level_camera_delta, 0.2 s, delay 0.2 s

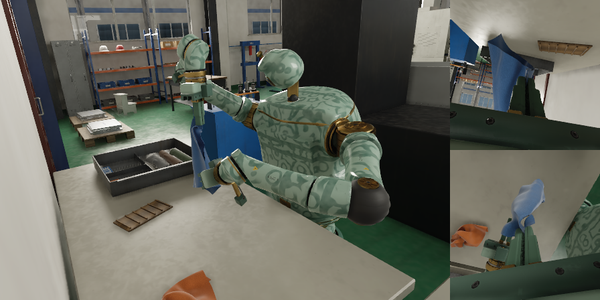R -92 209 904, 0 100 0, 44 0 90, 2. L -80 382 836, -45 49 74, -85 0 -52, 3. Base. Camera 570, -2 32 95, 100 7 0

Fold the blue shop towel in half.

R499509515500480501498 L519489490482500489497 B500500500
